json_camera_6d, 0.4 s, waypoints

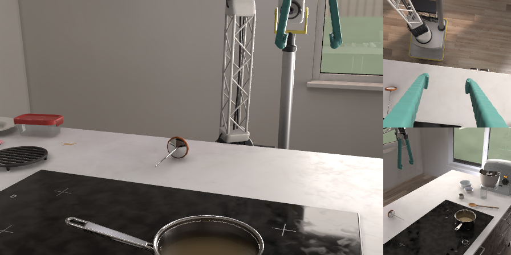R 343 -254 1239, 5 95 31, 95 6 -32, 126. Camera 443, 0 -96 -27
{"arm": {"position": [0.343, -0.254, 1.239], "rotation": [0.320, -0.307, 0.896, 0.946, 0.056, -0.318], "gripper": 0.126}}

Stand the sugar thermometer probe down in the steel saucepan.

{"arm": {"position": [0.204, -0.198, 1.241], "rotation": [0.322, -0.333, 0.886, 0.946, 0.084, -0.313], "gripper": 0.115}}
